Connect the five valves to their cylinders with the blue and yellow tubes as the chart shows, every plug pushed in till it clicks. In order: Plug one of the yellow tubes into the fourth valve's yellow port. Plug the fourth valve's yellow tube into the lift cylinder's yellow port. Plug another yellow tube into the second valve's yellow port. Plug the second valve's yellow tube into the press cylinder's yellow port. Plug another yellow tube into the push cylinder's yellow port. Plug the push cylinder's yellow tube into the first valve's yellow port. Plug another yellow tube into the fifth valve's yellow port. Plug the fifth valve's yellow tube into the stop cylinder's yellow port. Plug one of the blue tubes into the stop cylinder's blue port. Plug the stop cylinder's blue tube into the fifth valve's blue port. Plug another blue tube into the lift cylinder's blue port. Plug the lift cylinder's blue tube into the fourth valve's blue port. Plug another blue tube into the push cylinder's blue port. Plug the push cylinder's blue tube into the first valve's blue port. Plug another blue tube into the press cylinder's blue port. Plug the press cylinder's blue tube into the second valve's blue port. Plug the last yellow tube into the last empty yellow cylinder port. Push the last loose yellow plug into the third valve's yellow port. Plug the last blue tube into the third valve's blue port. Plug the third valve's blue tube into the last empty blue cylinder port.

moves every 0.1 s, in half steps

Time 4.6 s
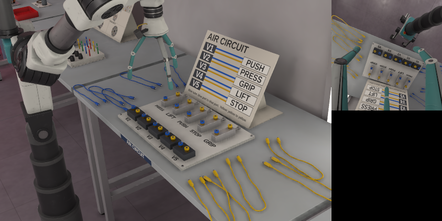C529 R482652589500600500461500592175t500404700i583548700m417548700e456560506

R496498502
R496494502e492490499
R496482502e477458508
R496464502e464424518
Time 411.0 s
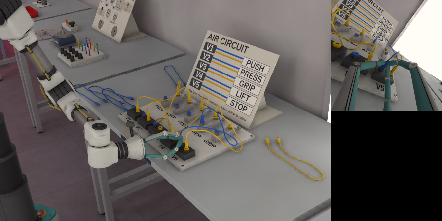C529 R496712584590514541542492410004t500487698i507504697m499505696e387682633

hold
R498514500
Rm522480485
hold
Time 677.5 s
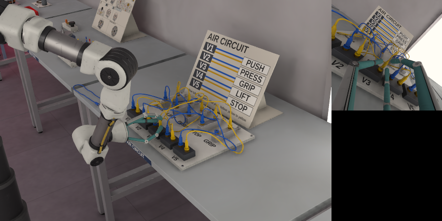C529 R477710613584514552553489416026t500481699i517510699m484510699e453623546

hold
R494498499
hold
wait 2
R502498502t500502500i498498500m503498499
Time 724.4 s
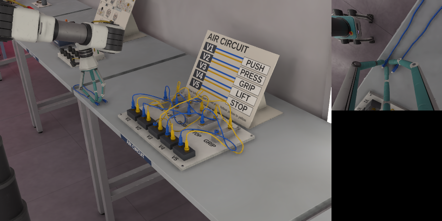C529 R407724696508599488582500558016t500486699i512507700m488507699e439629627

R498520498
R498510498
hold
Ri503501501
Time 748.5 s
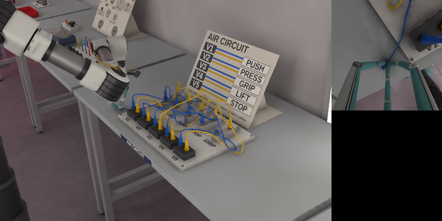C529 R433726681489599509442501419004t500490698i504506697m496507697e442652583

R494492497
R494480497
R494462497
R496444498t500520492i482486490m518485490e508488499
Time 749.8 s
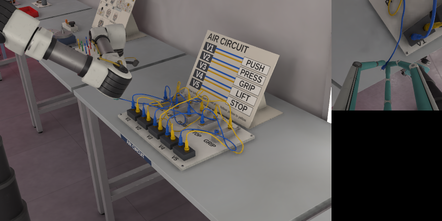C529 R433714681489599508442500419005t500489698i504506697m496507697e444649583

R498488498498506502500
R498476498497512506500
R498458500497522510500
R498444500497530512500
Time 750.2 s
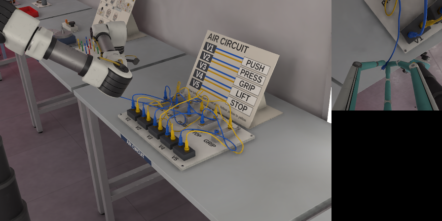C529 R433710680486599508436497423005t500489698i504506697m496507697e444648583

R498430500496538514500
R496422498496542516500
R496416500496544518500
R494414497498546518500
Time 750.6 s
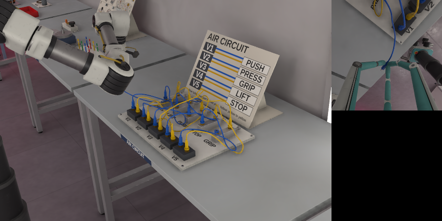C529 R432698681479597510420489441005t500489698i504506697m496507697e446646583

R494410499498548516500
R494410497498548514500e519472488
R494410495498548514500e528458485
R495410493498548514500
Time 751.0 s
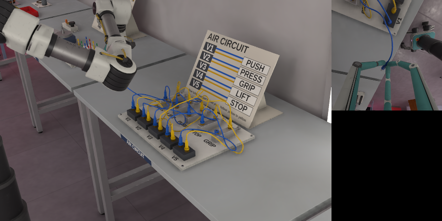C529 R432685681476596515409483461005t500489698i504506697m496507697e449642582

R497410494498548514500
R497412492498548514500
R499414490499548512500
R499416488499548512500
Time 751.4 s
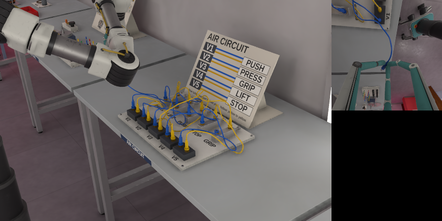C529 R432669680474594523404475491005t500489698i504506697m496507697e452637579

R504418486499548510500e517466478
R506420485497548510500e525446471
R508424483497548510500
R512426479497548510500
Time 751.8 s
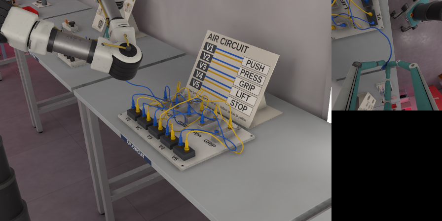C529 R433657678476593529406470518005t500489698i504506697m496507697e455630575

R517432476497550510500
R521436472495550509500
R526442469495548509500
R530446465495548511500
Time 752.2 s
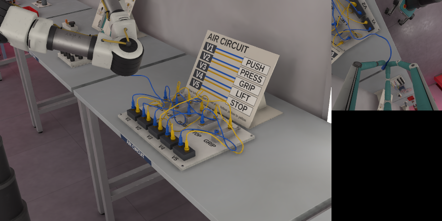C529 R437647674479592533417466543005t500489698i504506697m496507697e458624571

R534452462495548511500
R541460458495548511500
R547466455493548511500
R551472453493548511500
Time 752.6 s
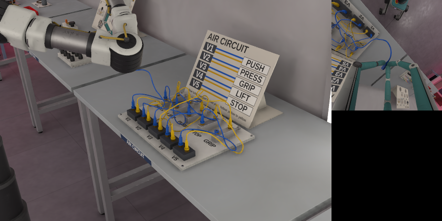C529 R445641667483592535434463565005t500489698i504506697m496507697e459618562

R556476450493548511500
R558482446492548513500
R563486443492548513500
R567492443492546515500e487436414
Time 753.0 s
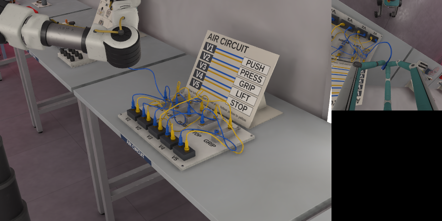C529 R456638658485592536457462582005t500489698i504506697m496507697e458609550

R567496443494544515500e484460428
R566500445494544515500e483502452
R569504443494544517500e483542472
R573510440494544517500e482568484
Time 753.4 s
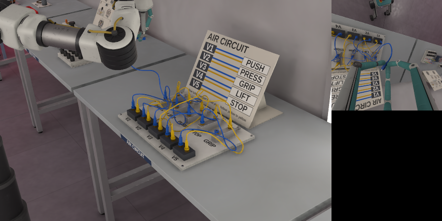C529 R467638649485592537483461590005t500489698i504506697m496507697e456606541

R578516436496544520500
R578520432496544522500t500522491i480485489m520484489
R576524432495544524500t500525490i476483487m523482487
R576526434497544524500t500527488i473481484m527480484e480534478
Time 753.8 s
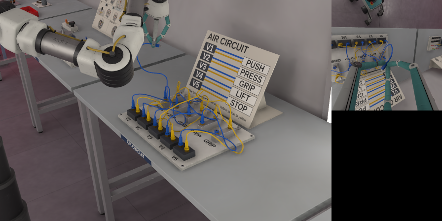C529 R480642639483590539511462592004t500490698i504505697m496507697e453618539

R576530436499544524500e481524474
R576530436501544524500t500522491i480485489m520484489e480526478
R574532436503542525500t500519493i483487491m517486491e481532486
R571536437505542525500e483532490
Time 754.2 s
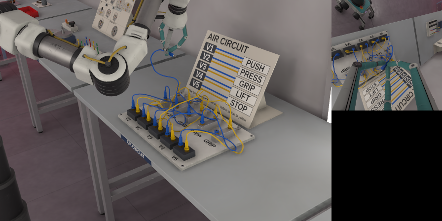C529 R493647629480587545538464585004t500490698i504506697m496507697e449623536

R567538439505542525500e483524486
R565540439507542527500e483522486
R563540441511540525500e485524490
R560542444513540526500e485528494
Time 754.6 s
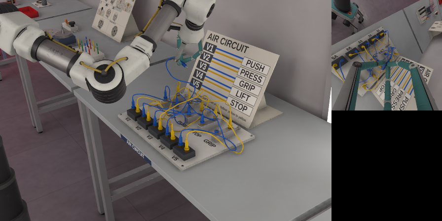C529 R504654619479581554562468572004t500489698i504506697m496507697e446627534

R556544446515540524500e485522490
R554544448515540524500t500521492i481486490m518485490e485522492
R550544449517540524500i482486490e483524494
R545544453522538523500e482532498
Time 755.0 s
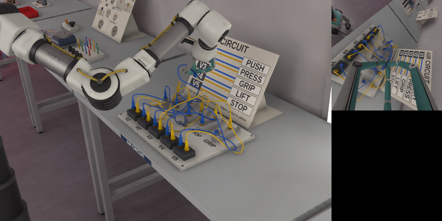C529 R514661612481572566580472553004t500490698i504506697m496507697e443632533

R541546456522538523500t500523491i478484488m522483488
R539548458524538521500t500521492i482486490m518485490
R534546462526538519500t500519493i483487491m517486491
R530546465526538517500
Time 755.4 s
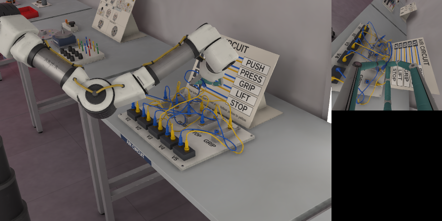C529 R521668606489560579592477531004t500489698i504506697m496507697e439639532

R526546467528538517500
R521546470528538515500
R519546474531538513500
R515546477531538511500
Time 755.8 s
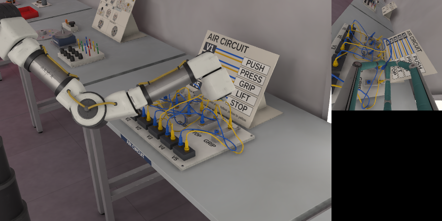C529 R527675602502546589598482507004t500489698i504506697m496507697e433649533

R510544479533538510500
R506544483533538508500
R504544486534536506500
R501544490534536504500
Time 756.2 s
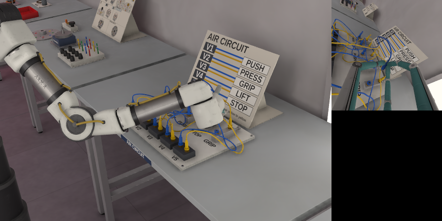C529 R529682599519529594598487484004t500489698i504506697m496507697e423660535

R497544494534534502500
R494546495530532501500
R494556497522524500500
R496570500512514499500
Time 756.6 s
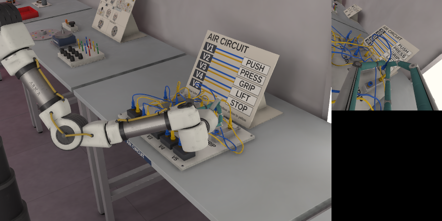C529 R530689599535514593594492466004t500489698i504505697m496507697e413670541

R498574500
R498570500
R498554500
R496538500
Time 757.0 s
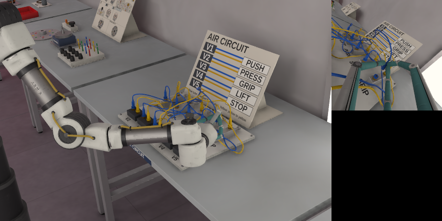C529 R531701598536513592593492465004t500489698i504505697m496507697e414671545

R496522502
hold
hold
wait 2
R496500498500500502500
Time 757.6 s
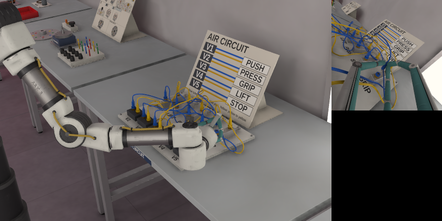C529 R530703599536513592593492465004t500489698i504505697m496507697e414671546

R496504496502500504500
R494508495
R494510495503500506500
R492510495503500506500
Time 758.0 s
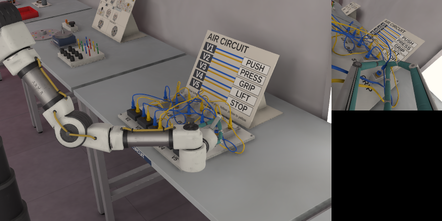C529 R530705598536513592593495465004t500489698i504505697m496507697e415670546

R494510495
R496508500502500504500
R500506504
R501504506
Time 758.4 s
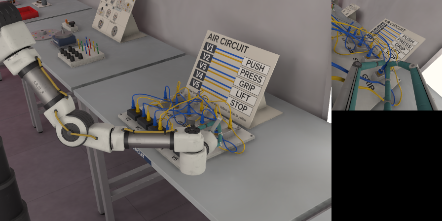C529 R530707598535513593594498465004t500489698i504505697m496507697e416670546

R501504508
R499504506
R498504502
R496506500
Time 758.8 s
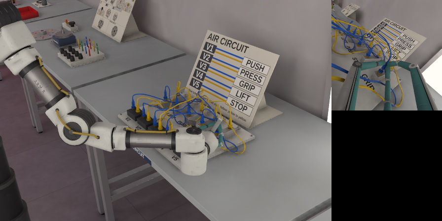C529 R531708599535513593594498465005t500489698i504506697m496507697e417669547

R494510497t500521492i481486490m518485490
R494512499t500524491i478484488m521483488
R494514499t500526489i475482486m524481486
R496516500t500527488i473481484m526480485
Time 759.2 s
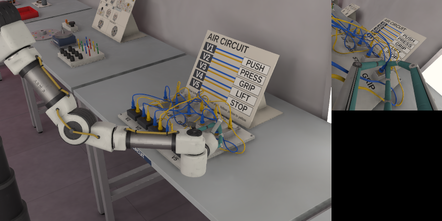C529 R531709598535512593594498465004t500490698i505505697m497507696e418669547

R496516498
R496516498
R494518497
R496518498
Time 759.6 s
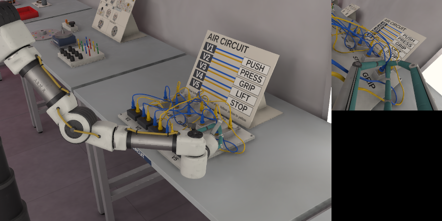C529 R531709598535512593594498465004t500489698i505505697m498507696e419668547

R498518500
R498518502
R498520504t500528488
R496520504
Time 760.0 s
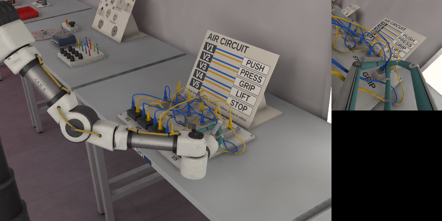C529 R531710598535512593594498465004t500489698i506505697m499507696e420667548

R494520501
hold
R496514500
hold
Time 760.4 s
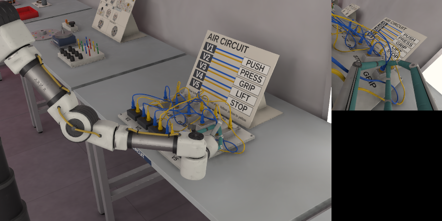C529 R531710598535512593594498465004t500489698i506505697m499507696e420667548

R498512500
R496504500
R496496502
R496492502
R496488502
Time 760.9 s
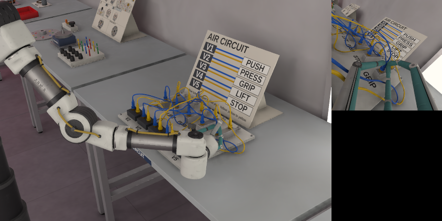C529 R531710598535513593594498465004t500490698i505505697m498507697e419668547

hold
R496490500t500525490i476484487m521482487
R496490500t500519493i482488491m515486491
Rt500522491i479486489m519484489
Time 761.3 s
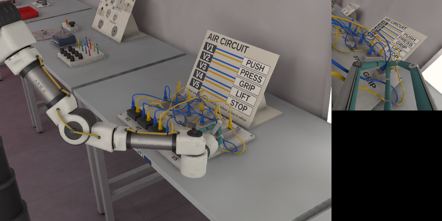C529 R531710598535513593594498465004t500489698i505505697m497507697e418669547

Rt500525490i476484487m522482487
Rt500528488i473482484m526480484
Rt500525490i476484487m523482487
Rt500512495i489492494m509489494
Rt500498500i505501501m493499501
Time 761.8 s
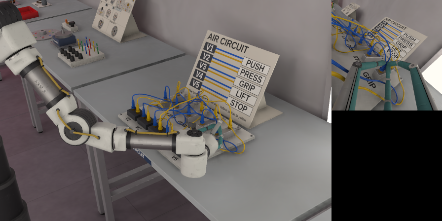C529 R531710598535513593594498465004t500489698i504505697m497507697e417669547

Rt500493502i511504503m488502503
Rt500492502m489502502
Rt500493501i508504502m491502502
Rt500496500i503501500m497501500
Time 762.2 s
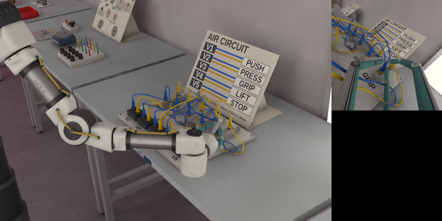C529 R531709598535513593594498465023t500481700i515509700m484509700e417669547

hold
R493496493m501500500
R490494483
R483484468t500505498i494497498m506497498
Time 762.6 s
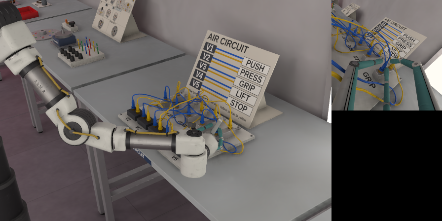C529 R530709597535513593594498465025t500480700i516509699m484509700e417669546

R479466455t500512496i487493495m513493495
R477440453t500515495i482490493m518490493
R479410457t500495502i506503502m494503502
R477388467498500500500t500483504i515509504m485509504e467496452
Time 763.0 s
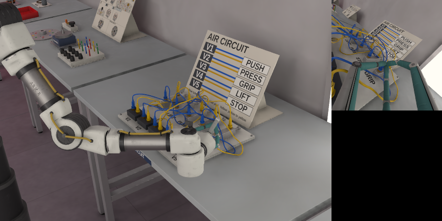C529 R527702590535513593594498465002t500491696i506503696m494503696e412670541

R475376475496500502500t500480503i519512504m481512503
R459382485490500503500t500484500i517510501m483510501
R442396498481500506500t500485500i516509501m484509501
R431412508477500508500t500484500i515509500m485509500
